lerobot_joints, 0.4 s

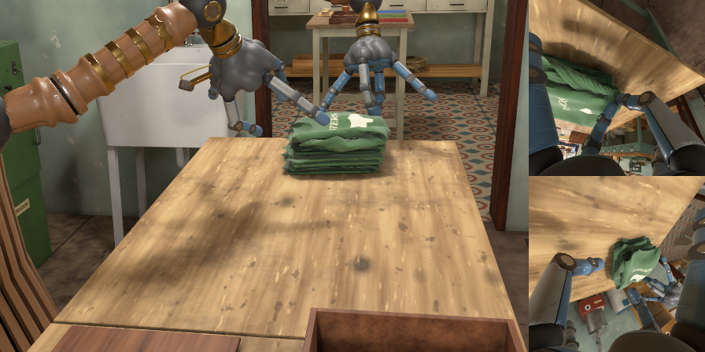R joints -2 -1 -26 118 15 -83 -19, 557 97 170, 36 48 -80, 53 60 60, 70, tips 0 -45 179, 146 0 157, 0 45 179, -146 0 157. L joints 44 64 -90 47 98 -69 -119, 804 372 97, 5 -44 -90, 43 82 -38, 6, tips 0 13 179, 144 0 159, 0 -13 178, -141 0 162. Torso joints 514. Camera 611 -1205 500, -5 94 -34, 100 4 -3
{"right_j1.pos": -2.2, "right_j2.pos": -0.7, "right_j3.pos": -25.9, "right_j4.pos": 118.1, "right_j5.pos": 14.9, "right_j6.pos": -83.4, "right_j7.pos": -19.1, "right_grip.pos": 36, "right_thumb_x.pos": 0.0, "right_thumb_y.pos": -44.8, "right_thumb_z.pos": 179.0, "right_index_x.pos": 145.8, "right_index_y.pos": 0.0, "right_index_z.pos": 157.4, "right_middle_x.pos": -0.2, "right_middle_y.pos": 44.6, "right_middle_z.pos": 178.7, "right_ring_x.pos": -146.1, "right_ring_y.pos": 0.0, "right_ring_z.pos": 157.3, "left_j1.pos": 44.5, "left_j2.pos": 63.6, "left_j3.pos": -89.9, "left_j4.pos": 46.8, "left_j5.pos": 97.6, "left_j6.pos": -68.9, "left_j7.pos": -119.1, "left_grip.pos": 3, "left_thumb_x.pos": 0.0, "left_thumb_y.pos": 12.7, "left_thumb_z.pos": 178.6, "left_index_x.pos": 144.0, "left_index_y.pos": -0.1, "left_index_z.pos": 159.0, "left_middle_x.pos": 0.1, "left_middle_y.pos": -12.6, "left_middle_z.pos": 178.0, "left_ring_x.pos": -140.6, "left_ring_y.pos": -0.1, "left_ring_z.pos": 162.4, "t1.pos": 513.7}

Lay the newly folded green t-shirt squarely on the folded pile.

{"right_j1.pos": -2.2, "right_j2.pos": -0.7, "right_j3.pos": -25.9, "right_j4.pos": 118.2, "right_j5.pos": 14.8, "right_j6.pos": -83.4, "right_j7.pos": -19.1, "right_grip.pos": 36, "right_thumb_x.pos": 0.0, "right_thumb_y.pos": -44.9, "right_thumb_z.pos": 179.0, "right_index_x.pos": 145.8, "right_index_y.pos": 0.0, "right_index_z.pos": 157.3, "right_middle_x.pos": -0.2, "right_middle_y.pos": 44.3, "right_middle_z.pos": 178.7, "right_ring_x.pos": -146.0, "right_ring_y.pos": 0.0, "right_ring_z.pos": 157.8, "left_j1.pos": 48.4, "left_j2.pos": 65.0, "left_j3.pos": -89.9, "left_j4.pos": 53.4, "left_j5.pos": 96.5, "left_j6.pos": -70.7, "left_j7.pos": -115.5, "left_grip.pos": 12, "left_thumb_x.pos": 0.0, "left_thumb_y.pos": 22.9, "left_thumb_z.pos": 178.6, "left_index_x.pos": 145.7, "left_index_y.pos": -0.1, "left_index_z.pos": 157.1, "left_middle_x.pos": 0.2, "left_middle_y.pos": -22.7, "left_middle_z.pos": 178.8, "left_ring_x.pos": -145.2, "left_ring_y.pos": -0.2, "left_ring_z.pos": 158.2, "t1.pos": 513.8}
